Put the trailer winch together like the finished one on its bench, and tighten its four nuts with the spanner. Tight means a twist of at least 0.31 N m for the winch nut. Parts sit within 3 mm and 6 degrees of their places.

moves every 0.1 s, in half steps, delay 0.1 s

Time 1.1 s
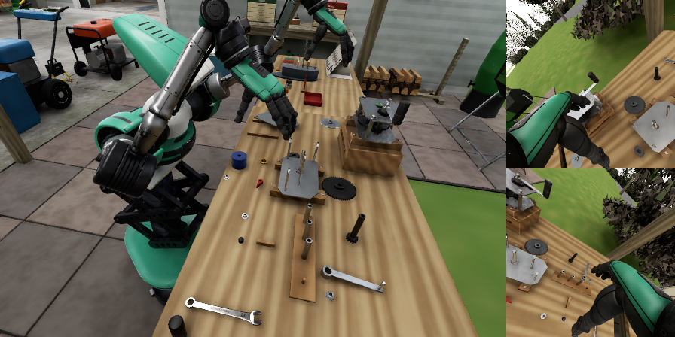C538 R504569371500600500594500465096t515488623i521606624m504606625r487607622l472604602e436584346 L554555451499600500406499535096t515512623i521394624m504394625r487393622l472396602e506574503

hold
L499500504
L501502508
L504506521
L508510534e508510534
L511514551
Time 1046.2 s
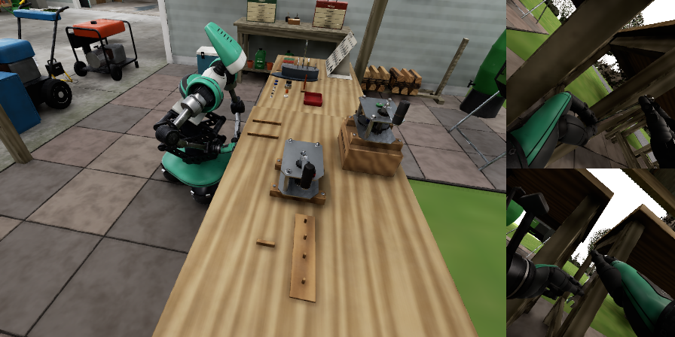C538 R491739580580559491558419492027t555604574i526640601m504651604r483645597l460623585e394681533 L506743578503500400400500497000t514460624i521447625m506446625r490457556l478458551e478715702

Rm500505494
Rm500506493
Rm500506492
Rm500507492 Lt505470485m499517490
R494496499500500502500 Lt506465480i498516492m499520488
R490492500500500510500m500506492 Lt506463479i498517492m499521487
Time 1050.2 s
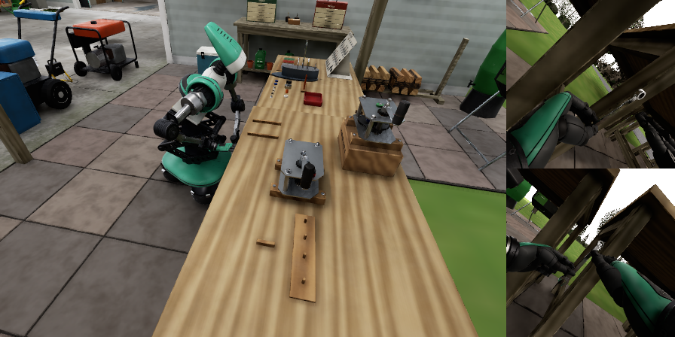C538 R482739572562577487576437488028t555604574i526641600m504653602r483645597l460623585e397666524 L503740582501500400400500499000t515461624i523447625m505448625r490457556l478458551e479714706

R488512463502508509500 L485486518498504500500
R492510468502508509500 L487490514498504500500
R493508474501506506500 L490492512
R495504483501504504500 L492494509500502500500
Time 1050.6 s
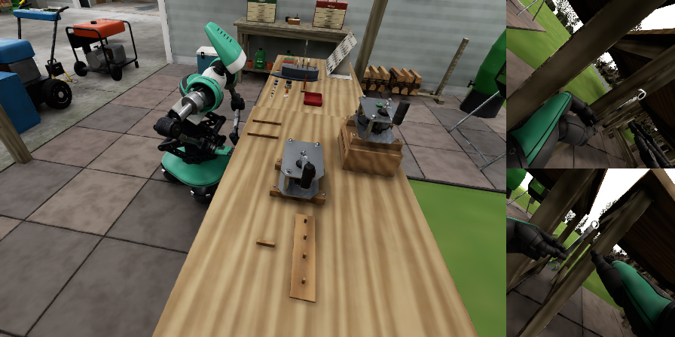C538 R480742564556582485580442482028t555604574i526641600m504653602r483645597l460623585e403660520 L500738585498500400400500502000t515461624i523447625m506448625r490457556l478458551e478713711

R496502489 L495496505
R497502495500502502500 L496496501
hold
hold
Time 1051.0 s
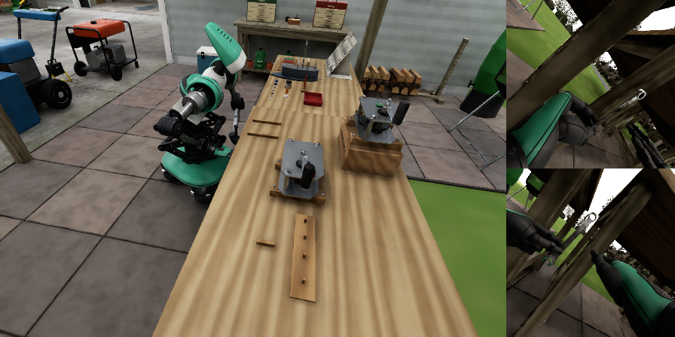C538 R479743562555582485580443481028t555604574i526641600m504653602r483645597l460623585e404659519 L499737586498500400400500502000t515461624i523447625m506448625r490457556l478458551e478713712

R500498500
hold
B495498500
B484493500
B470486500
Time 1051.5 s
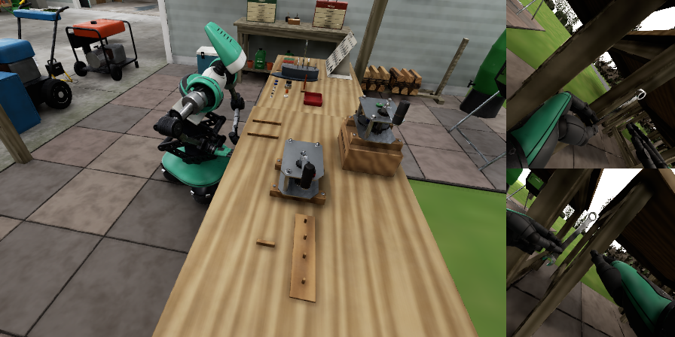C538 R478743562554583485581444481028t555604574i526641600m504653602r483645597l460623585e401659518 L498738586498500400400499502000t515461624i523447625m506448625r490457556l478458551e475713712

B458480500
Ri500499500 B450477500
B448477501
Ri500503496 Lt501475488 B452478501
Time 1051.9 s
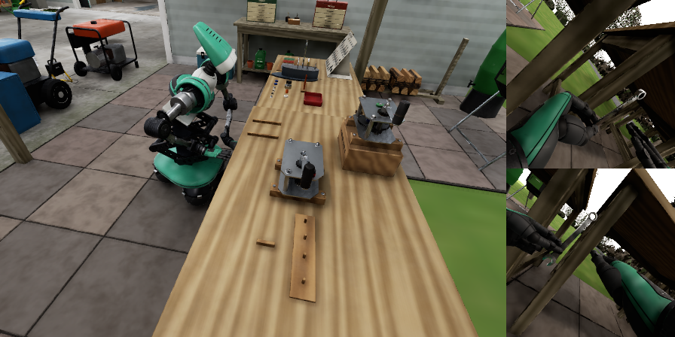C538 R459743557554582485580443481027t555604574i526639602m504653602r483645597l460623585e381659513 L479737581498500400400500502000t515461624i523447625m506448625r490457556l478458551e455713707

B462482500
B475488500
Ri501504495
hold
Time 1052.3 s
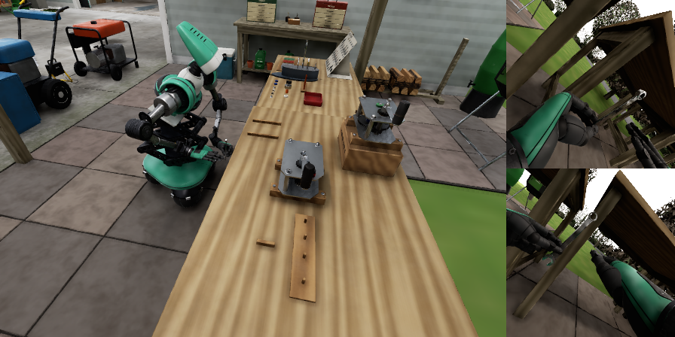C538 R444742554555582485580443481028t555604574i526640601m504653602r483645597l460623585e369659510 L464737577498500400400500502000t515461624i523447625m506448625r490457556l478458551e443713704

hold
Li497512494m499512493
hold
hold
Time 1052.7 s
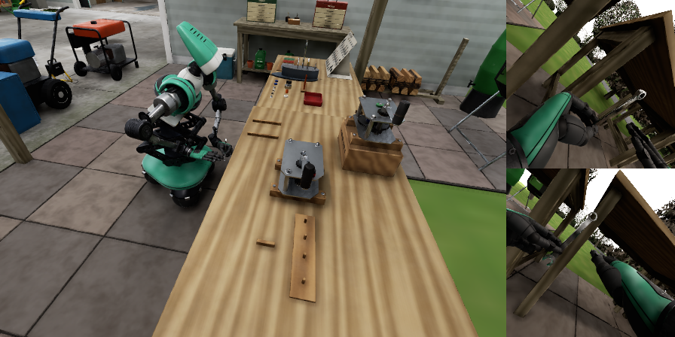C538 R444742554555582485580443481028t555604574i527641601m504653602r483645597l460623585e369659510 L464737578498500400400500502000t515461624i523447625m504448625r490457556l478458551e443713704

hold
R500498500 L500498500t501475489i499514494m504512493
R500490500e491494502 L500490500e486494501
R502480500500500498500e480486509 L502478500500500498500e471486503
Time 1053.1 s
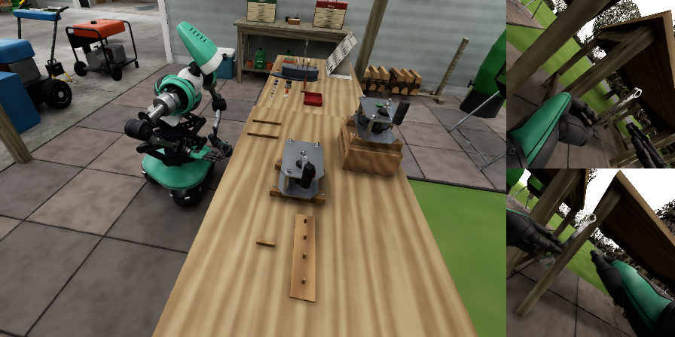C538 R444742554555582485580443481028t555604574i527641601m504653602r483645597l460623585e369659510 L464737578498500400400500502000t514460624i522446625m501449624r490457556l478458551e443713704

R500468500e467476514 L500466500e463472501
R500462500e460470517 L500460500e464460497
R500454500e460462519 L500452500e464450495
R500446500e463456515 L500446500500500500500e464446495
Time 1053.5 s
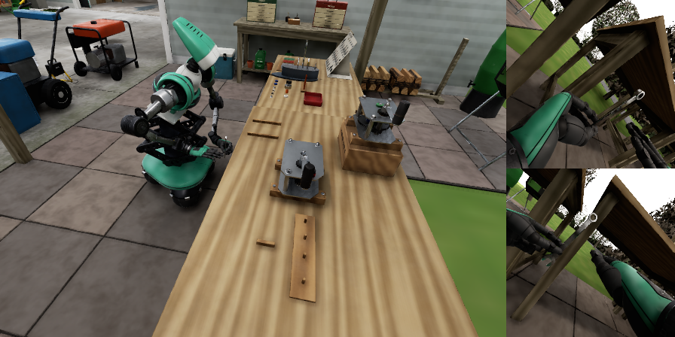C538 R445735554555582485580443481028t555604574i527641601m504653602r483645597l460623585e362653513 L465730577498500400400501502000t514461624i524447625m501449624r490457556l478458551e435705704

R498442500500500500500e465452514 L500442500t500474488m503513492e464446497
R500448500e465460516 L500450500e470446495
R500454500e464466518 L500456502m501512493e479446494
R500456500e468468519 L500458500m497509495e481446492
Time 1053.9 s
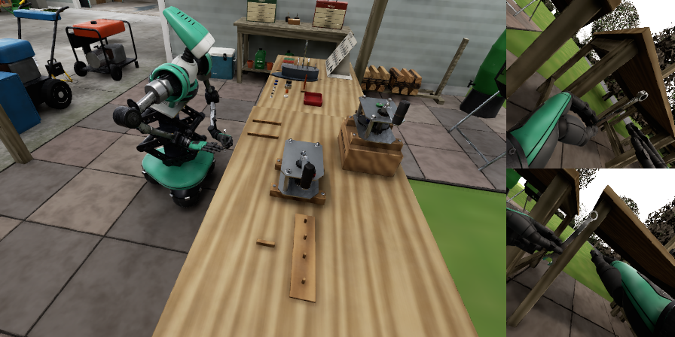C538 R445724554556582485580442481028t555604574i527641600m504653602r483645597l460623585e355644517 L465719577498500400400501502000t514461624i524448624m509448624r490457556l478458551e429694703

R498456500e470466517 L500456500i497511495m498511494e481446492
R500458500e470468517 L500458500500500498500t503474488m501514492e483446491
R500456500e472468517 L500456502e483446493
R500456500e474468518 L500456500t504474488m499513493e483446493
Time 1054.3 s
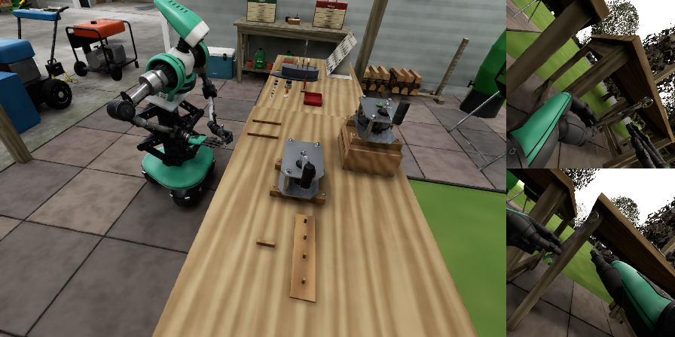C538 R445716554556582485580442481028t555604574i527641600m504653602r483645597l460623585e350639519 L465711577498500400400501502000t512461624i523448624m506446625r490457556l478458551e426686702

R498456500e475466516 L500454500t505474488i498509496m496512494e483446493
R498458500e477468516 L498460500e485446491
R500456502e477468516 L498458500500500502500t506474488m496513493e485446493
R500458500e478470518 L498458500e487448492
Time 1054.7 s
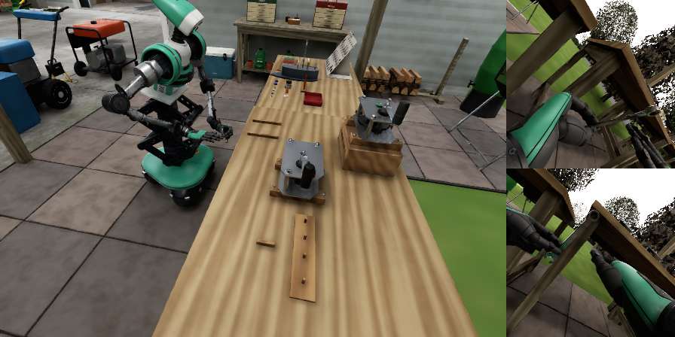C538 R445707554556582485580442481028t555604574i527641600m504653602r483645597l460623585e345632523 L465702577498500400400502502000t511460623i523449624m508446625r490457556l478458551e423675701

R498458500i500499500e479468516 L500456502t508474489m498515492e485450493
R498456500e479468514 L500456502e485450493
R498456500i500503496e481466515 L500456500e485450493
R500458500e481468517 L500460500e487450492
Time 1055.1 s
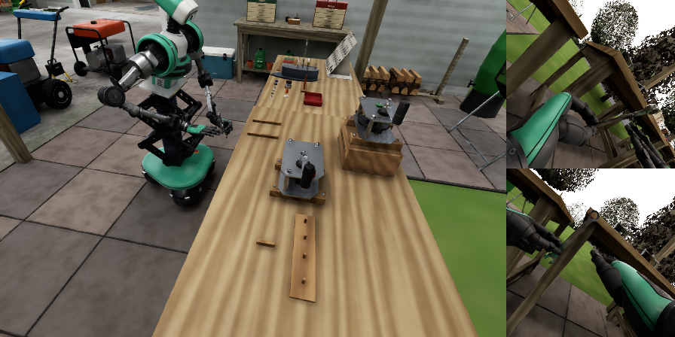C538 R445698554556582485580442481027t555604574i526638603m504653602r483645597l460623585e340625526 L465693578498500400400501502000t512460624i523449624m509446625r490457556l478458551e420664699

R500460500e481470517 L500460500e487450492
R500458502e481470517 L498460500t508474488e487450494
R498456500e481468517 L498458500e485452495
R498456500e480470519 L500458502e485454495
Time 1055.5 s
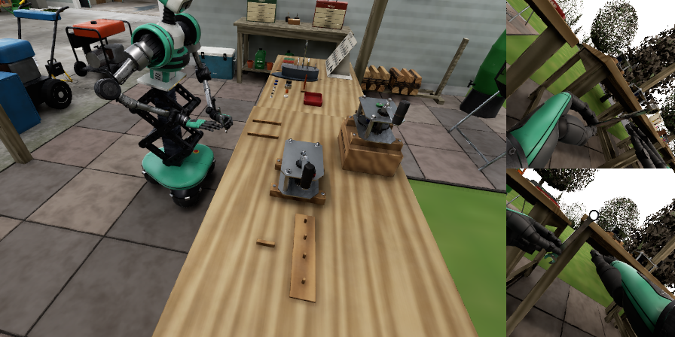C538 R445690554556582485580442481028t555604574i526640601m504653602r483645597l460623585e337619529 L465685577498500400400501502000t512460624i523449624m509446625r490457556l478458551e417654698

R498460500e480472521 L500458500500500502500t509474488e485454495
R500464502500500502500e479474525 L498462500e485454493
R500468500e480478529 L498468500t509474488m496516491e488454490
R500476500e482484529 L500478502e490460488
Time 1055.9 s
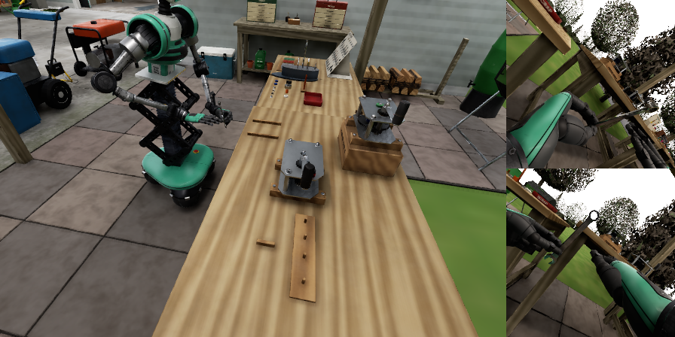C538 R444682554555582485580443481028t555604574i526640601m504653602r483645597l460623585e332613534 L464676577498499400400500502000t513460624i523449624m509446625r490457556l478458551e414644696

R498486502e483494527 L500488500
R498496502 L500496500
Re492504511 L500500500502500500500t508473487i498513494m500513492
hold
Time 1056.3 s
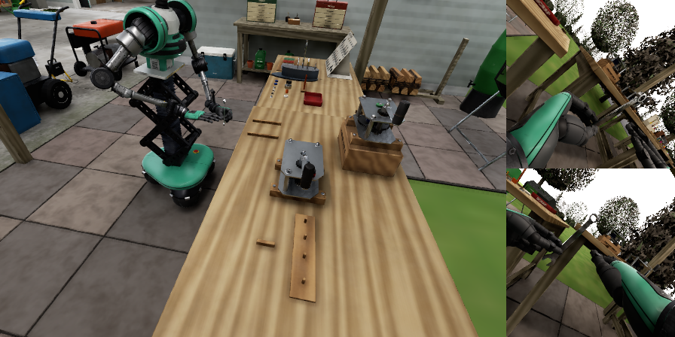C538 R444679554555582485580443481028t555604574i526640601m504653602r483645597l460623585e329611539 L464674578498500400400500502000t514461624i523447625m505448625r490457556l478458551e413639694

hold
hold
Rt502499501
Rt516486509i500496504m500496505r500495505l500500501
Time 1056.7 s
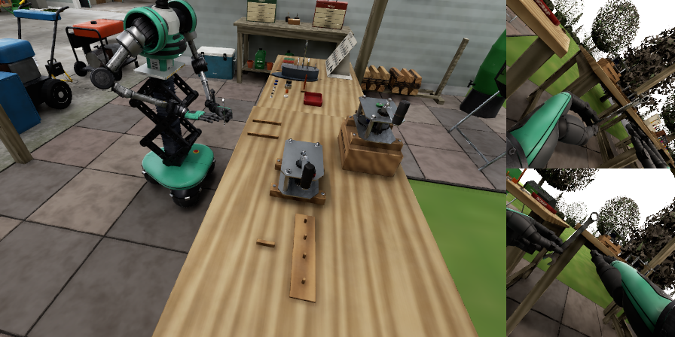C538 R444679554555582485580443481028t555604574i526640601m504653602r483645597l460623585e329612540 L464674578498500400400500502000t515461624i525447625m507447625r490457556l478458551e413639695

Rt522459526i499483514m501482514r501462522l502485513
Rt505430542i498473519m502468520r505415511l509447518
Rt465413541i498474515m502465517r507406468l516422491
Rt441425524i499485507m501472509r505441448l515438462
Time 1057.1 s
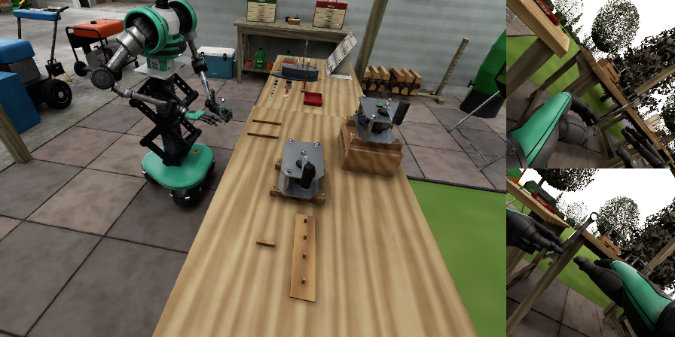C538 R444679554555582485580443481047t576565600i525621617m505634617r485599620l464601601e329612540 L464674578498500400400500502000t515461624i525447625m507447625r490457556l478458551e413639695

Rt455453505r502483460
Rt479478497l505497480
Rt491492498r500500498l500500495
Rt494497499r500500499l500501497
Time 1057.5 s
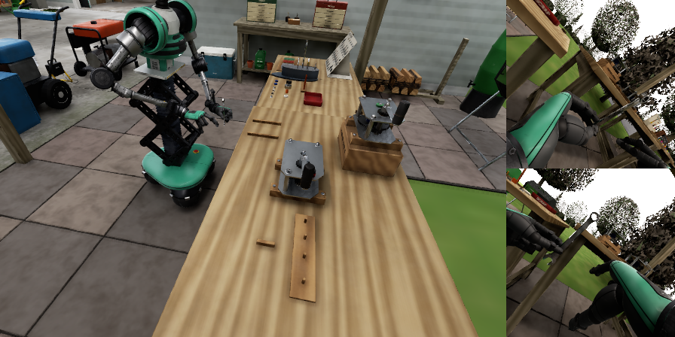C538 R444679554555582485580443481096t521490624i523602625m506607625r490540567l478539563e329612540 L464674578498500400400500502000t515461624i525447625m507447625r490457556l478458551e413639695

Rt496500500i500503499m500499500l501500498
R500496500498498500500
R502492500496498497500t500502501i500501500m500498500 L502496502t508473487i495514494
R504486501493496493500t500505501i500498500m500498500r500500499l500500499 L502494502
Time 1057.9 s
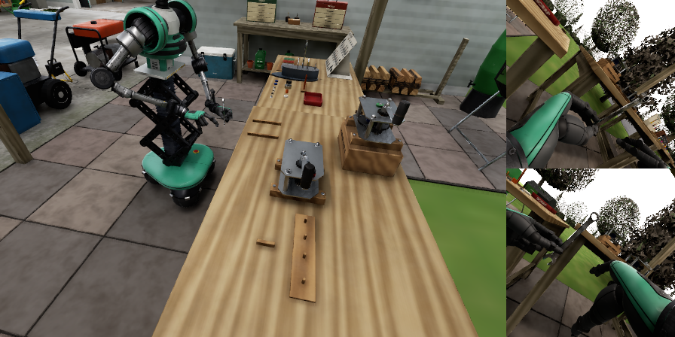C538 R444679554555582484580443482096t515488623i523603625m506606625r490540566l479539560e329611539 L464674578498500400400500502000t515461624i525447625m507447625r490457556l478458551e413639695

R504480503490492490500t500501500i500499500m500499500 L503490505500502498500
R504472503484488487500t499505501i500499500m500498500 L503486507499502496500
R506466503481486484500t500512503i500495502m500494501r500500498l500500498 L504484509499502496500
R508462503479486482500t500504501i500497500m500496500r500500501l501500500 L506482509501504496500
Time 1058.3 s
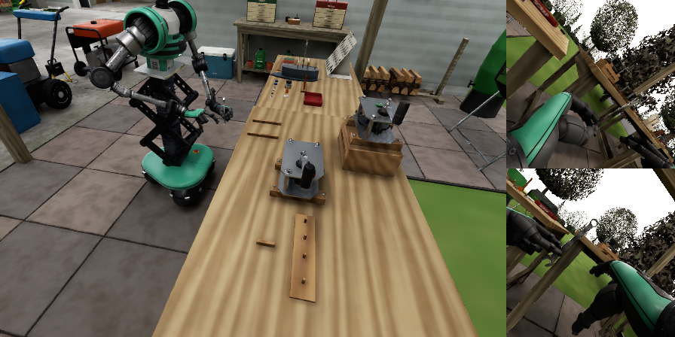C538 R445674554561577482577437491096t515491624i523602625m506604625r490540565l478539559e329610538 L465672579497500400400501503000t516461624i525447625m507447625r490457556l478458551e414639696

R508460503477486482500t500502501i500498501m500499500r500500501 L510478512501504494500
R508460503477484482500t500508501i500495500m500496500r500500499l500500499 L510474514499504494500
R508460503477484480500t500499499i500498499m500497499r500500501l500500501 L509472516499504492500
R508460503477484480500m500496499r500500501 L511468516499506492500
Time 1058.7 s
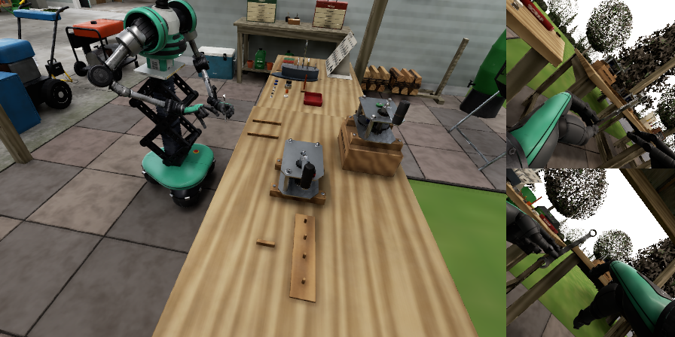C538 R447666555572565477568428509084t515500626i523598627m506600626r490540565l479539559e330607534 L466668581495501400400505505000t516461624i525447625m507447625r490457556l478458551e415638700

R510462502477484482500t500496498i501497498m500496500 L515466519501506492500
R510462502479484482500t500501499i501499499m500495500 L513466519499506492500
R510462500479484480500t500504500i500496500m500495500 L513466519500506490500
R508460501477484480500t500505500i500495500m500495500 L513466519500506490500
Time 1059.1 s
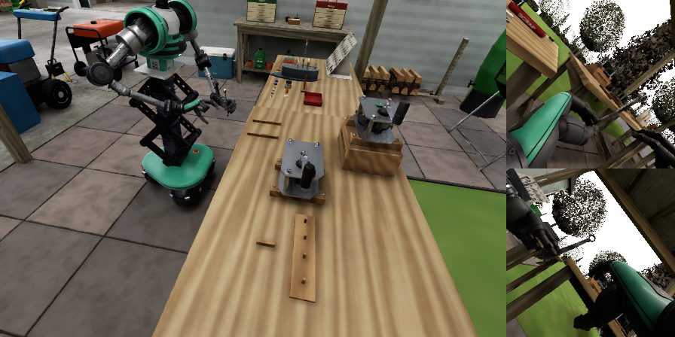C538 R449658555583551477556422529080t515498624i524593626m506593625r490540566l479539560e334603528 L469662585491501400401511509000t516461624i525447625m507447625r490457556l478458551e419635705

R508460501477484482500t500505500m500495500 L513466519501506492500
R508462501477486482500t500504500i500496500m500495500 L513464519499506492500
R510462502477486482500t500505500i500495500m500495500 L514464521500506490500
R510460500477484480500t500505500m500496500 L512466521500506490500
